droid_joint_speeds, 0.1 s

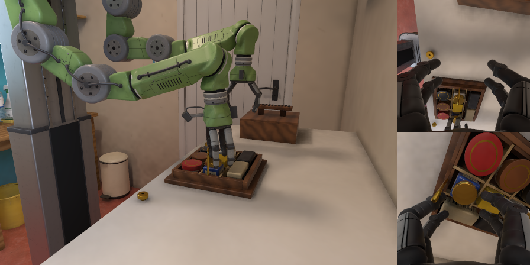R joints -15 8 34 64 136 127 33, 556 -61 74, 9 5 -99, -47 88 0, 58, tips 19 -37 147, 18 37 147, -18 37 146, -18 -37 146. L joints 6 -6 84 27 131 133 -49, 537 249 158, 0 0 -100, 100 10 0, 79, tips 19 48 146, 18 -48 147, -18 -48 147, -18 48 146. Torso joints 847. Base. Camera 763 -740 333, -36 90 -26, 93 37 0

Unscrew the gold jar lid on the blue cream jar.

[-0.01, -0.03, -0.03, 0.03, 0.04, -0.06, 0.05, 0.54, 0.000, 0.000, 0.000, 0.000, 0.000, 0.000, 0.000, 0.000, 0.000, 0.000, 0.000, 0.000, 0.00, 0.00, 0.00, 0.00, 0.00, 0.00, 0.00, 0.37, 0.000, 0.000, 0.000, 0.000, 0.000, 0.000, 0.000, 0.000, 0.000, 0.000, 0.000, 0.000, 0.000, 0.000, 0.000, 0.00]
